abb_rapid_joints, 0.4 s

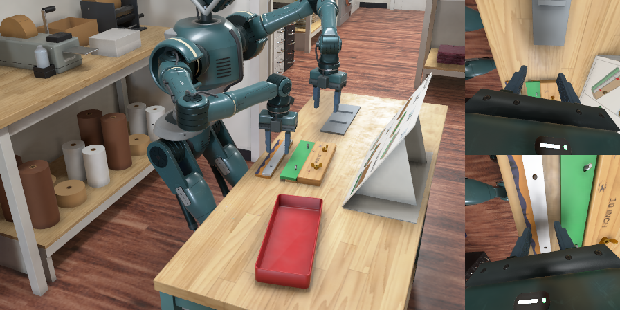R joints 83 48 -86 120 -95 91 -33, 383 -168 43, 0 0 -100, 97 25 0, 46. L joints 118 20 -117 97 -64 72 150, 450 62 115, 0 0 -100, 99 -11 0, 60. Torso joints 358. Base. Camera 991 -1452 760, -46 76 -46, 86 50 -3
T_ROB_R: MoveAbsJ [83.1,48.3,-86.4,120.1,-94.7,90.7,-33.1], vmax, fine, tool0;
T_ROB_R: g_MoveTo 46.0;
T_ROB_L: MoveAbsJ [118.2,20.0,-116.9,96.6,-64.5,72.4,150.1], vmax, fine, tool0;
T_ROB_L: g_MoveTo 60.2;
Set_torso [358.4];
Set_base [0.0,0.0,0.0];

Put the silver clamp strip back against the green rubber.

T_ROB_R: MoveAbsJ [81.4,46.7,-87.5,119.9,-96.9,89.7,-26.8], vmax, fine, tool0;
Set_base [-0.1,0.0,0.0];
